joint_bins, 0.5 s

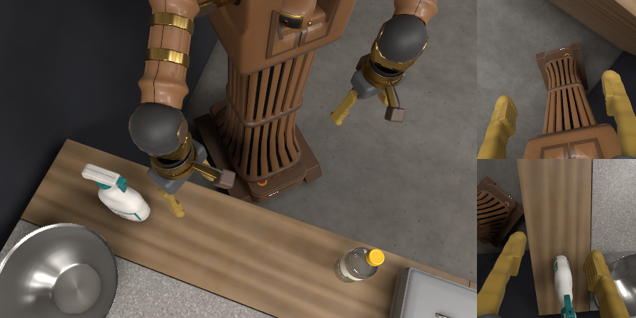R joints 157 5 -30 91 17 -62 -63, 460 -420 313, 13 7 -99, 44 -90 0, 70. L joints 147 -9 43 84 -18 -67 48, 429 -36 281, 0 0 -100, 0 -100 0, 100. Torso joints 473. Camera 681 -442 970, -34 17 -93, 42 91 1

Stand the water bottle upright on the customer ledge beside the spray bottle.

110 103 148 113 157 141 176 179 128 128 128 128 128 128 128 255 128
